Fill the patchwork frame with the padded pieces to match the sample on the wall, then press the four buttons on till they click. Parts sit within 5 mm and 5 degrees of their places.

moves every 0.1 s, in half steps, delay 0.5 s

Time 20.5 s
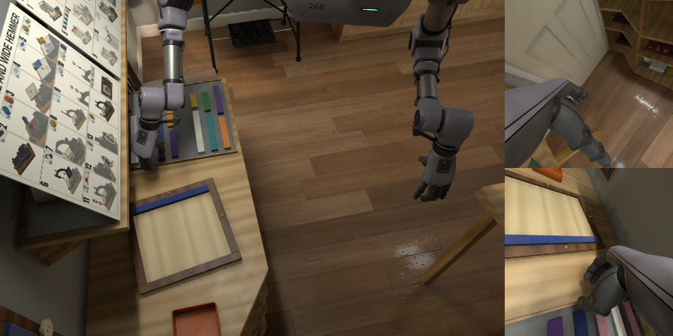C555 R416754438509599513452516414032t515523624i523570625m505570625r489540566l473537559e440656516 L619740409505592538512461592096t515512623i526395624m505394625r484394622l460398603e625683493

R492500552496538505500
R492500552496536505500
R492502552498536506500
R493502550498536506500
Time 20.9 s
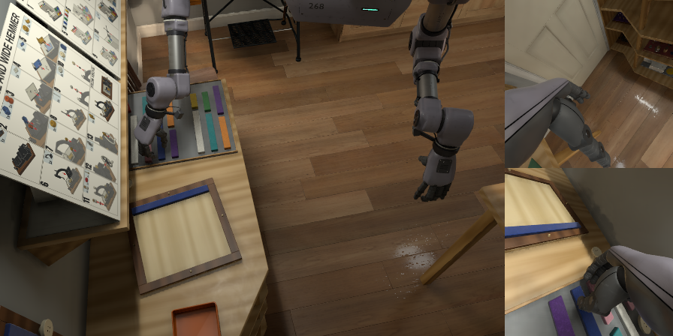C555 R414754449508599507430510429032t515523624i523570626m505570625r489540566l473537559e442651523 L619740409505592538512461592096t515512623i526395624m505394625r484394622l460398603e625683493

R495502545498532506500
R492502540500528506500
R494504530501520504500
R497504520501514503500
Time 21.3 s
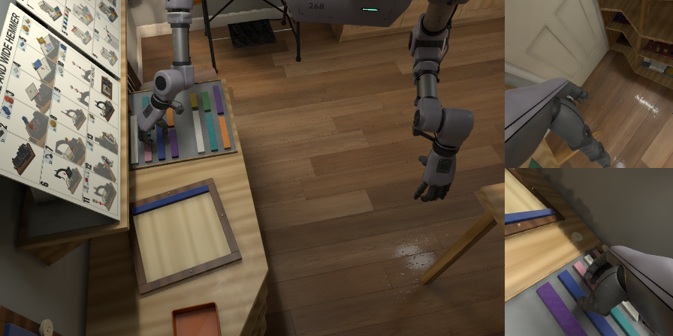C555 R412754461505600502413506452032t515523624i523570625m505570625r489540566l473537559e444648528 L619740409505592538512461592096t515512623i526395624m505394625r484394622l460398603e625683493

R500502513499508502500
R500502506499504502500
hold
hold
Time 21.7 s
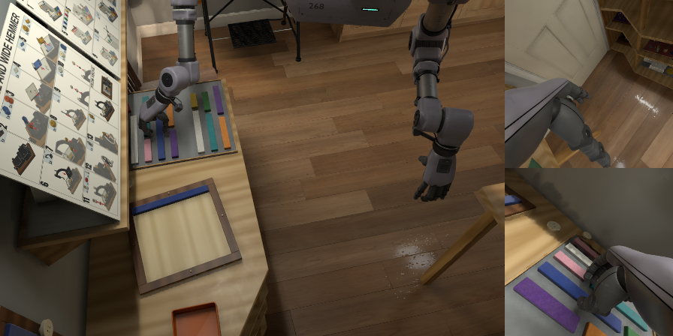C555 R410755470501600500404501473032t515523624i523570626m505570625r489540566l473537559e447647531 L619740409505592538512462592096t515512623i526395624m505394625r484394622l460398603e625683493

hold
R499522502
R499540502
R504538501
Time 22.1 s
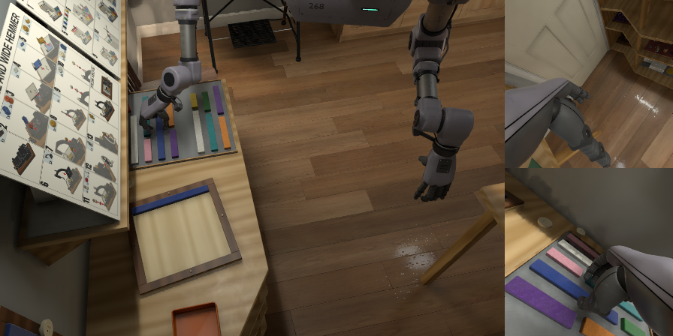C555 R410755473500600500402500478032t515523624i523570625m505570625r489540566l473537559e449648532 L619740409505592538512461592096t515512623i526395624m505394625r484394622l460398603e625683493

R502522501
hold
R500502500
R500502500501500498500
Rt500503500i500496500m500498501
